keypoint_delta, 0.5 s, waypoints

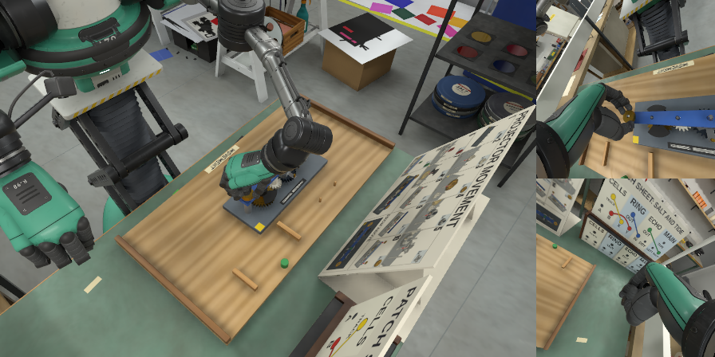R -243 461 243, 0 100 0, 71 0 -70, 0, tips 21 44 80, 17 48 124, 6 44 75, -10 40 66, -22 38 59. L -35 623 450, -1 100 -1, 98 1 -18, 19, tips 14 -30 124, 24 -64 125, 6 -64 125, -11 -43 56, -22 -42 51. Base. Camera 724, 1 79 61, 100 -1 0

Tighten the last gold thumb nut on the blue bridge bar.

R499500500t500500500i500500500m500500500r500500500l500500501 L499500500507501510495501493t500503500i500496501m500498500r500500500l501501501 B500500500
